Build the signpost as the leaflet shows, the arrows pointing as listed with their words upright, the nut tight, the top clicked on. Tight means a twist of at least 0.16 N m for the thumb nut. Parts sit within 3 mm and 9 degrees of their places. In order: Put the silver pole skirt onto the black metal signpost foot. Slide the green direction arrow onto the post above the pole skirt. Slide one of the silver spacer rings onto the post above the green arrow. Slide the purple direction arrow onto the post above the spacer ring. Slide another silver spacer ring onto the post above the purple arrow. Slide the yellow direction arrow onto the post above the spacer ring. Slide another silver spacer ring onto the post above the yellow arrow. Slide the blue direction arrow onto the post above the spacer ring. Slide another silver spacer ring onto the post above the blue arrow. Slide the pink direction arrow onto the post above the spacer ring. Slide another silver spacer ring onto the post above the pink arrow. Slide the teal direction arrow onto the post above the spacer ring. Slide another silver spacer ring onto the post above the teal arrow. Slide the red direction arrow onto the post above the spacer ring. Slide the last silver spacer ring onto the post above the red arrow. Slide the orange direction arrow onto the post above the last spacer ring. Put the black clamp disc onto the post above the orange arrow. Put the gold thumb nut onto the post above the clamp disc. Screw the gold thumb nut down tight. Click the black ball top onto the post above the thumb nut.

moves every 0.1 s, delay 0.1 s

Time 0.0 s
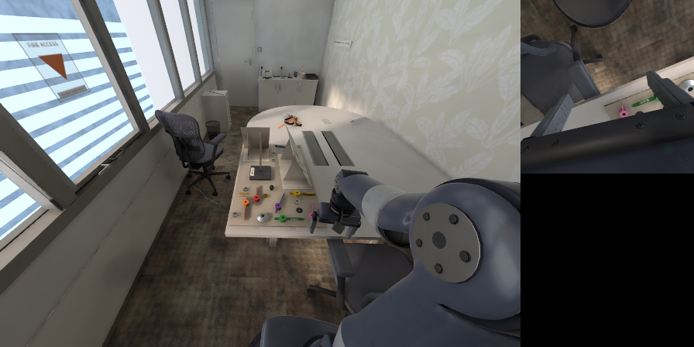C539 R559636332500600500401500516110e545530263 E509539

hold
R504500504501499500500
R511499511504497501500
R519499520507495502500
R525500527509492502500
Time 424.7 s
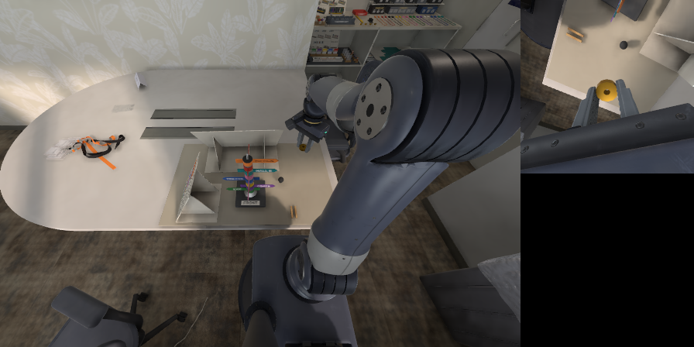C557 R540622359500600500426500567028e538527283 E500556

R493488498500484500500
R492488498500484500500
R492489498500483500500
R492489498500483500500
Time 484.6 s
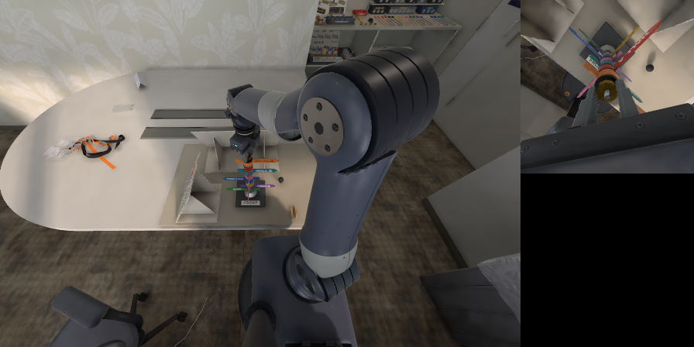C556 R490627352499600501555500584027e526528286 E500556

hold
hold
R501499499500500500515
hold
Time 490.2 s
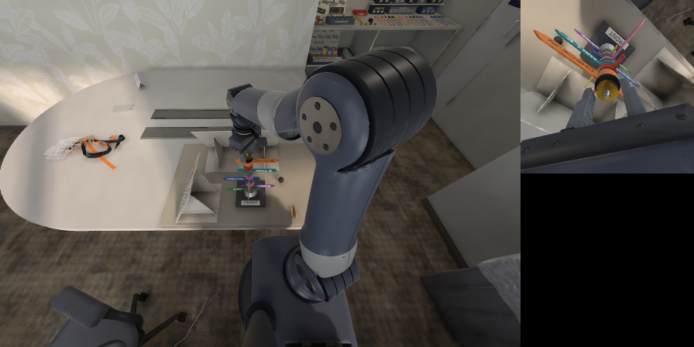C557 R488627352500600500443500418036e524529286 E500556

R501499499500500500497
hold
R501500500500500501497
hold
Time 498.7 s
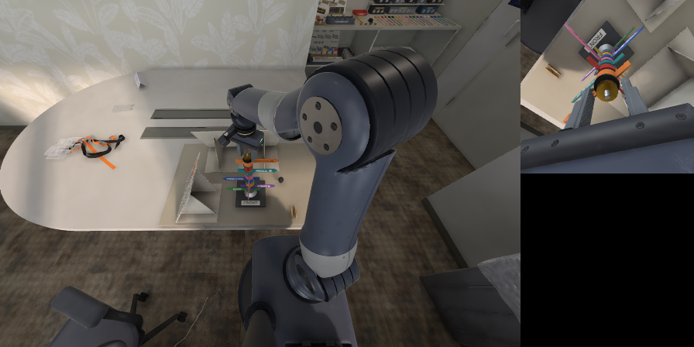C557 R488627352499600500406499535042e524529286 E500556

R501499500501470500500
R501500500500470500500
R501500500500469500500
R501499499500470500500
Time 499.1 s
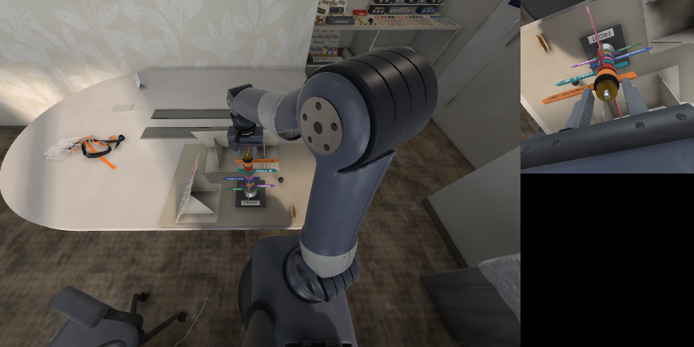C557 R488627352499600500401499489042e524529286 E500556

R501499499500470500500
R501500500500469500500
R501500500501469500500
R501499499501470500500
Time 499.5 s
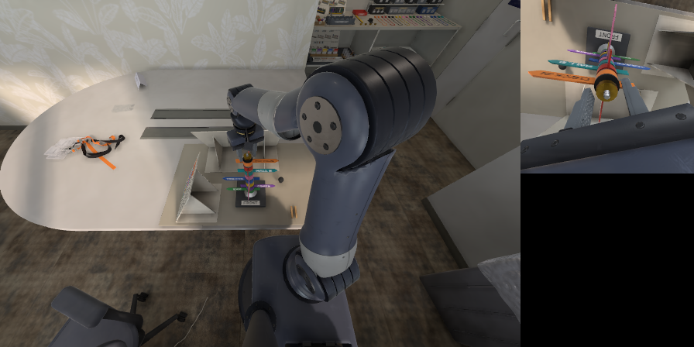C557 R488627352499600500416499446042e524529286 E500556

R501499499500470499500
R501500499500476499500
R501500500500488500500
hold
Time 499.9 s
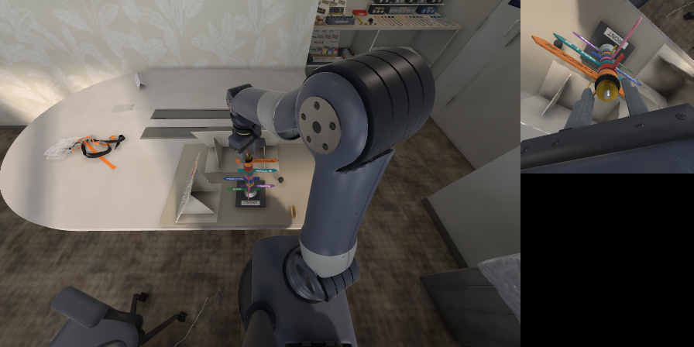C557 R488627352500600500442500418042e524529286 E500556

R502499499
R501499499
hold
hold
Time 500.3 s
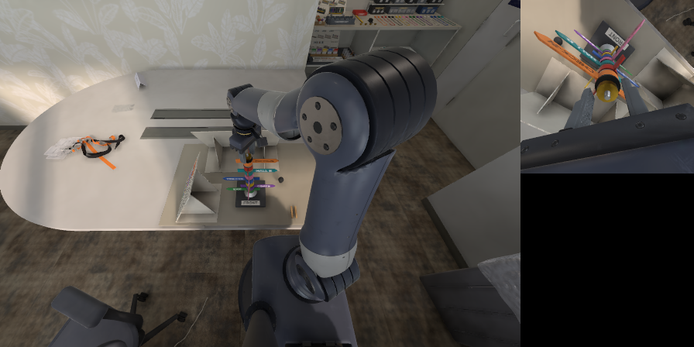C557 R488627352500600500443500418042e524529286 E500556

hold
R501500499500500500497
hold
R501499500500500500497
R501499500
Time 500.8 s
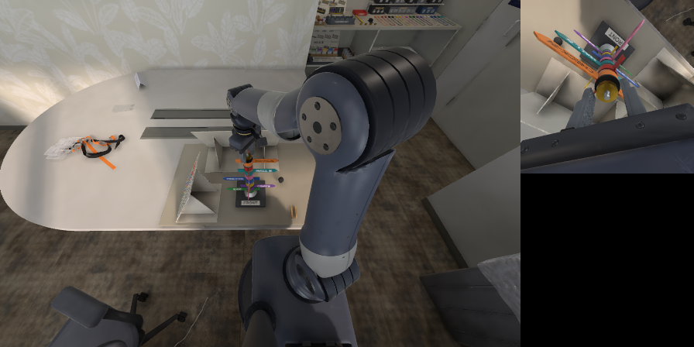C557 R488627352500600500443500418036e524529286 E500556

R501499499500500500497
R501500499
R501500500501500500497
hold
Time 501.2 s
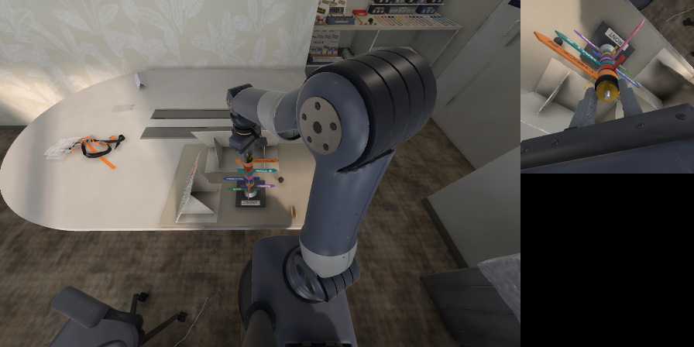C557 R488627352500600500443500418030e524529286 E500556

R501499499500500501497
hold
R501499499500500500497
hold
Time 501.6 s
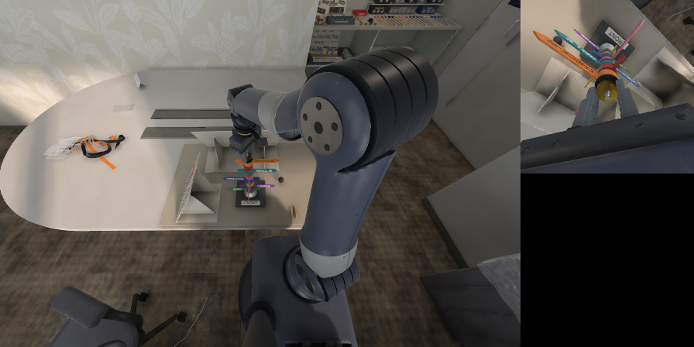C556 R490627352499600500443500418027e526528286 E500556

R501499499500500500497
R501499499500500500497
R501499499500500500497
hold
R501499499500500500497
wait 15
R501499499500509500500
R501499499500525500500
R501499499499536500500
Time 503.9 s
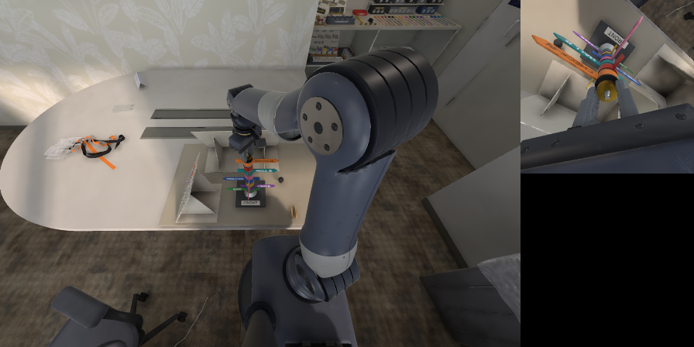C556 R490627352499600501429500429027e526528286 E500556

R501499499499539501500
R501499499500540501500
R501499499500540501500
R501499499499539501500
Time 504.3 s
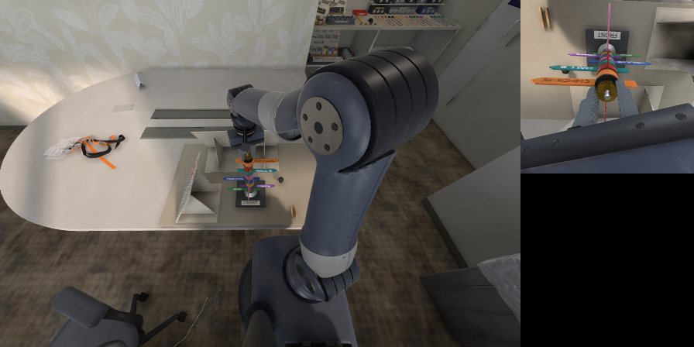C556 R490627352499600501402499481027e526528286 E500556

R501499500499539501500
R501499500500539501500
R501499500500540500500
R501499500500540501500
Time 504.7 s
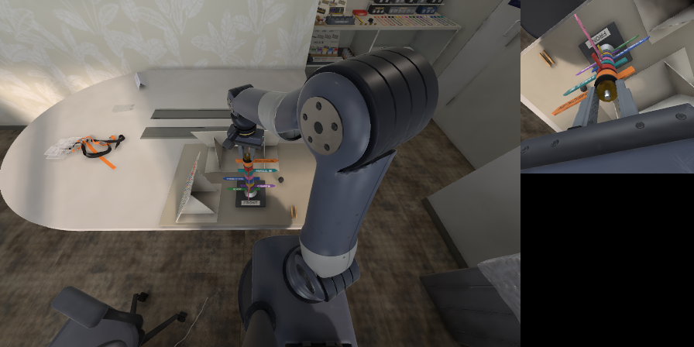C557 R488627352499600500408499539027e524529286 E500556

R501499500500540501500
R501499500500540501500
R501499500500539501500
R501499500500540501500
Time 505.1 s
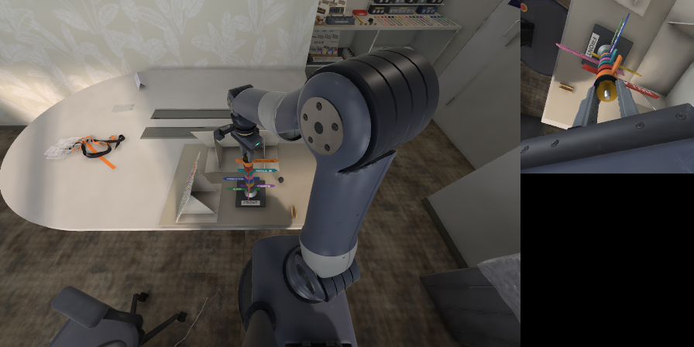C557 R488627352499600501446499584027e524528286 E500556

R501499500500540500500
R501499500500539500500
R501499500500539501500
R501499500499540501500
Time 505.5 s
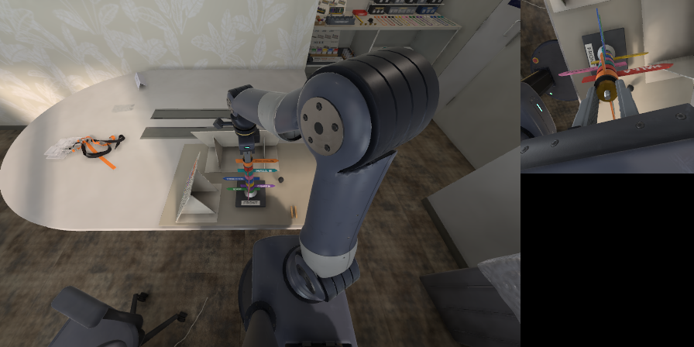C557 R488627352499600501503499600027e524528286 E500556

R501499499499540501500
R501499499500539500500
R501499499500531500500
R501499499500515500500
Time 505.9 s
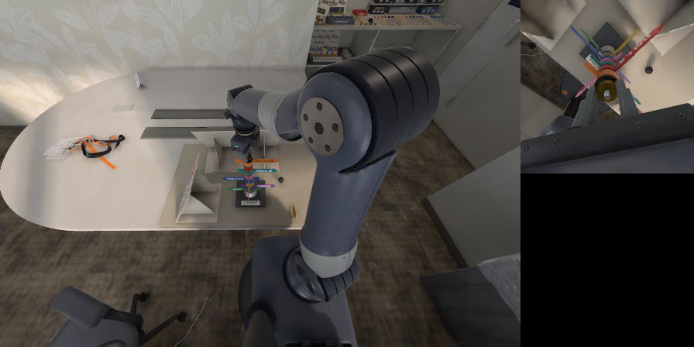C556 R490627352499600501555499584027e526528286 E500556

hold
hold
R501499499500500500515
hold
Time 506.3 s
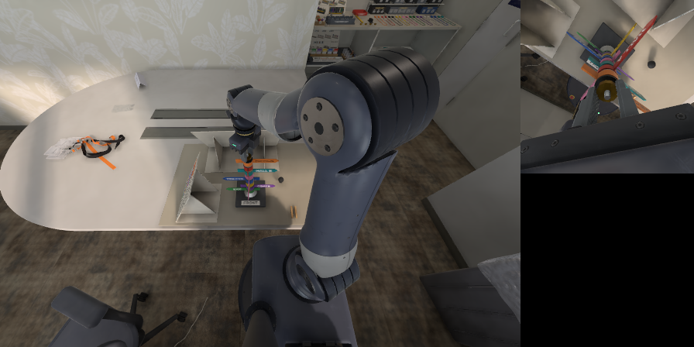C556 R490627352499600501558499582030e526528286 E500556

hold
hold
R501500500
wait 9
R501499499500493500500
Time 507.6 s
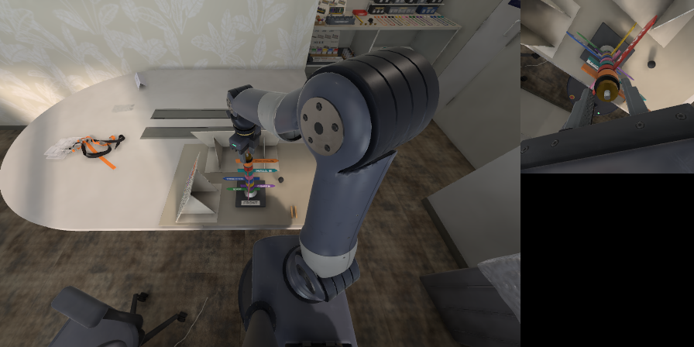C557 R488627352499600501558499582042e524528286 E500556

R501499499500481500500
R501500500500472500500
R501500500500469500500
R501499499501470500500
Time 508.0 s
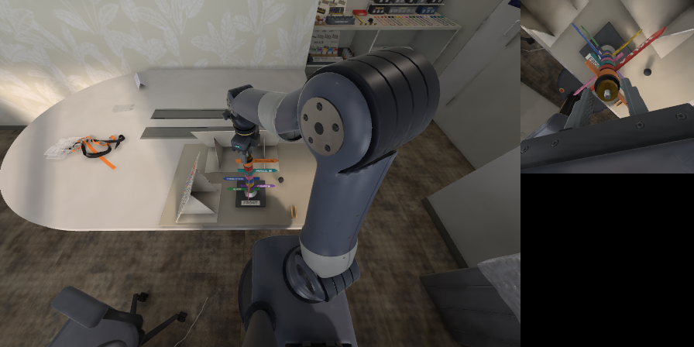C557 R488628352499600501530499595042e524529286 E500556

R501499499501469500500
R501500499500469500500
R500500500500470500500
R500499500500469500500
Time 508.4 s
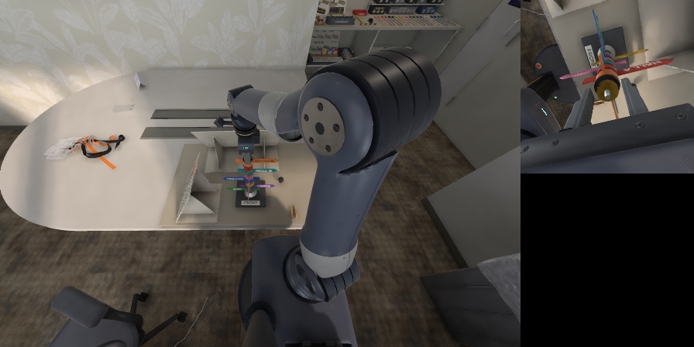C557 R488628352498600501484499599042e524528286 E500556

R501499500500469500500
R502500500501470500500
R501500499501470500500
R501499499500470499500
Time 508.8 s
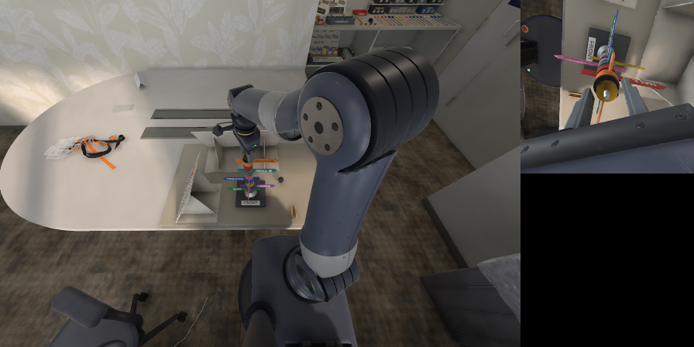C557 R488628352498600501442498581042e524528286 E500556

R501499500500469499500
R501500500500469500500
R501499499500469500500
R501499499500469500500
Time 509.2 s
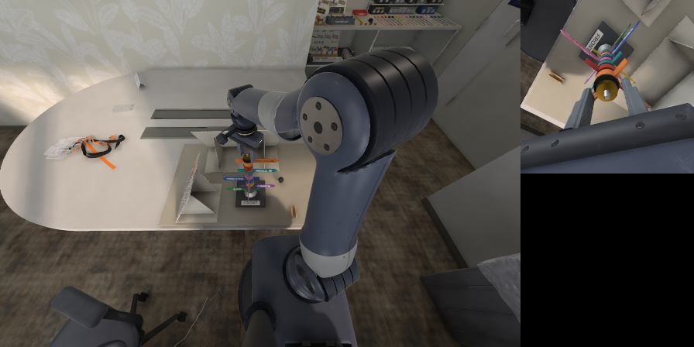C557 R488627352499600500411498546042e524529286 E500556

R501499499500470500500
R501500500500470500500
R501500500501470500500
R501499499501470500500
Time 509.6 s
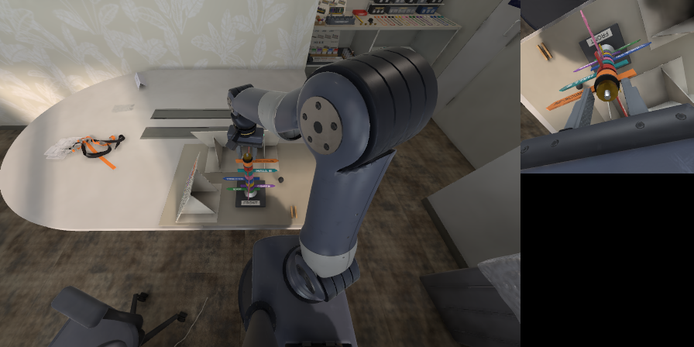C557 R488627352499600500400499502042e524529286 E500556

R501499499500469500500
R501500500500469500500
R501500500500469500500
R501499499501469500500
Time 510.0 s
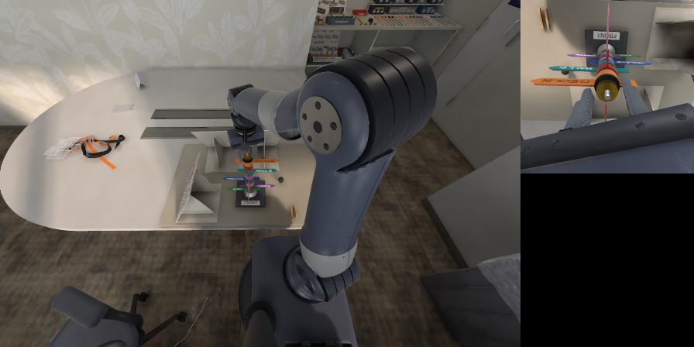C557 R488627352499600500410499457042e524529286 E500556

R501499499501469500500
R501499499500470499500
R501500500500477499500
R501500500500488500500
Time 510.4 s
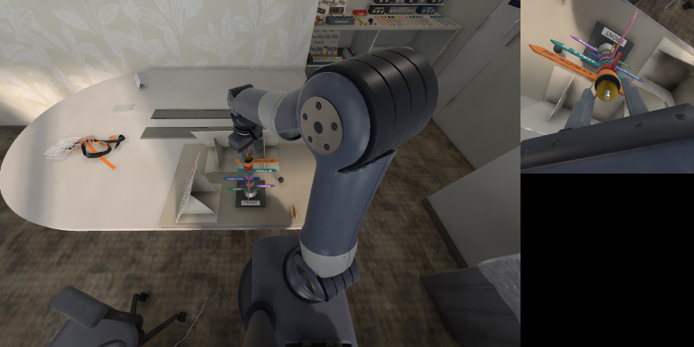C557 R488627352500600500438500422042e524529286 E500556

hold
hold
hold
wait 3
R500499499500500500497
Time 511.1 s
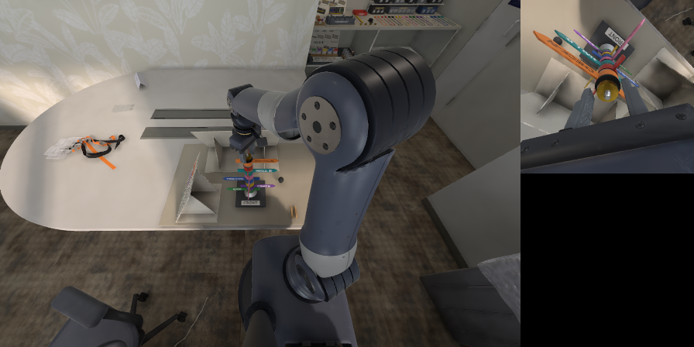C557 R488627352499600500443499418042e524529286 E500556

hold
R501500500500500500497
hold
R501499500500500500497
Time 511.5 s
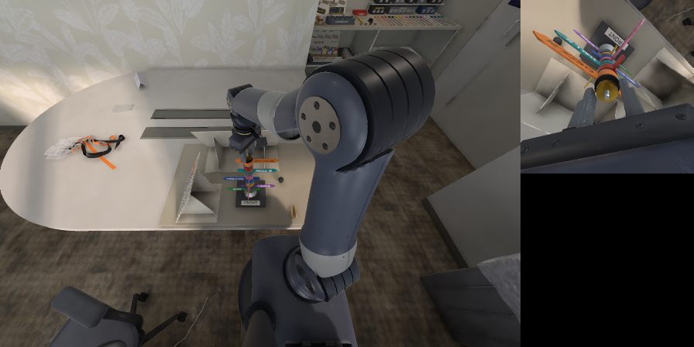C557 R488628352499600500443499418036e524529286 E500556

R501499499
R501499499501500500497
hold
R501500499500500500497
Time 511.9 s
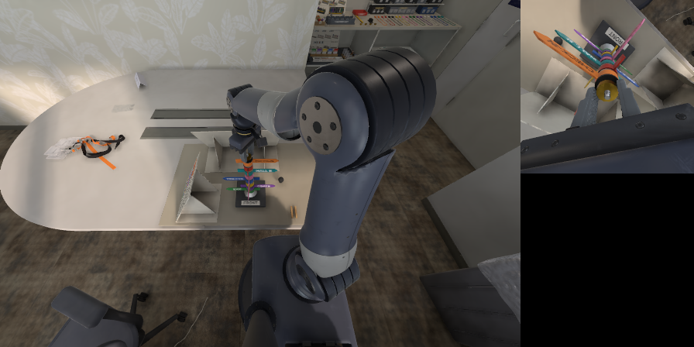C556 R490627352500600501443500418030e526528286 E500556

hold
R501500499500500500497
hold
R501500499500500501497
R501500499500500501497
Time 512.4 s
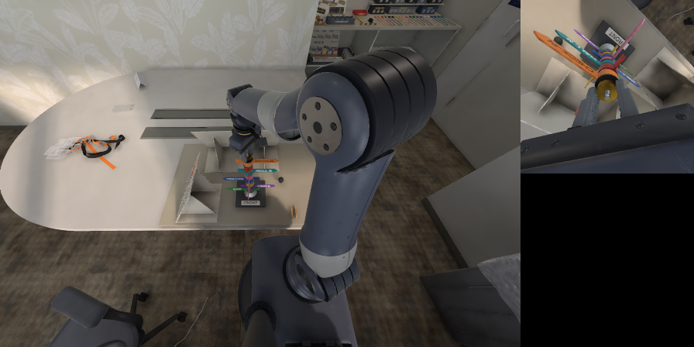C556 R490627352499600500443500418027e526528286 E500556

hold
R501500500500500500497
hold
R501500500500500500497
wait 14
R501499499500509500500
R501499499499525500500
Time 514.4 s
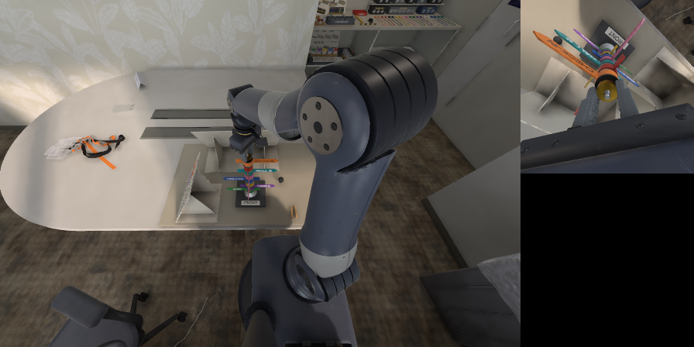C557 R488627352499600500439500421027e524529286 E500556

R501500499499536500500
R501500499500540500500
R501500499500540501500
R500500499500540501500
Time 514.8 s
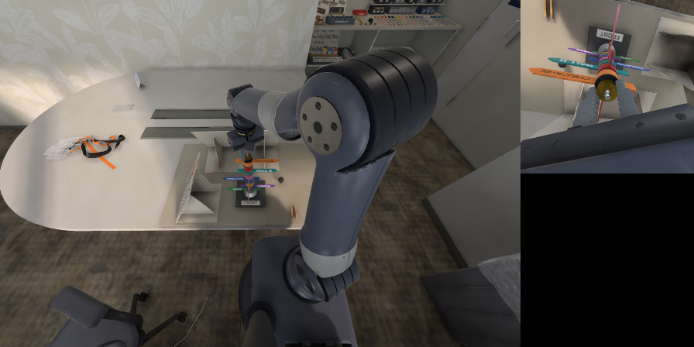C556 R490627352499600500406499467027e526528286 E500556

R500499499499539500500
R500499499499539501500
R501499499500540501500
R501500500500539501500
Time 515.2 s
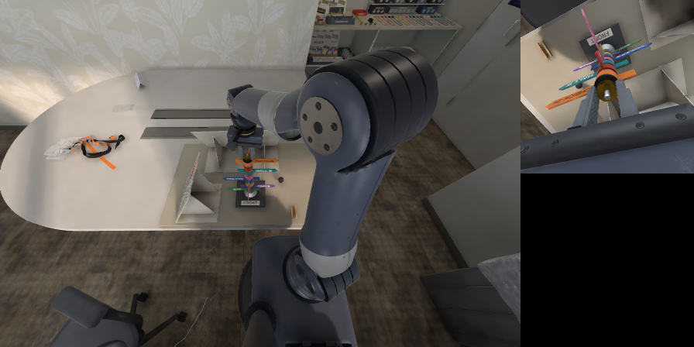C556 R490627352499600501403499526027e526528286 E500556

R501500500500539501500
R500500500500540501500
R500499500500540501500
R500499500500540501500
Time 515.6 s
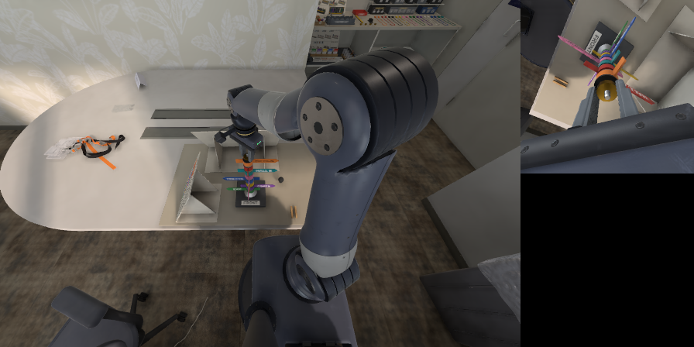C557 R488627352499600501435499576027e524529286 E500556

R500499500500539501500
R501499500500539501500
R501499500500539501500
R501499500500540501500
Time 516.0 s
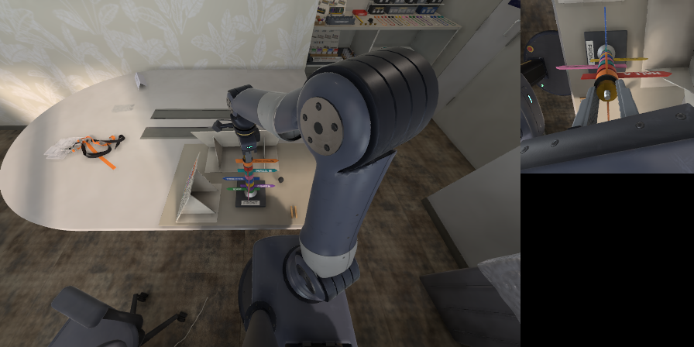C557 R488627352499600501488499599027e524529286 E500556

R501499500500540501500
R501499500500539501500
R501499500500540501500
R501499500500531501500
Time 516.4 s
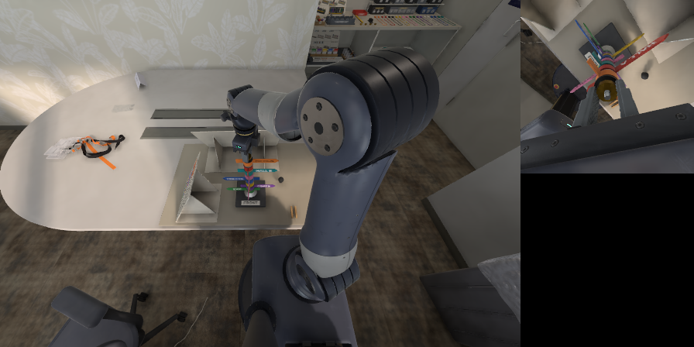C557 R488627352499600502546499589027e524528286 E500556

R501499500500515500500
hold
hold
R501499500500500500515
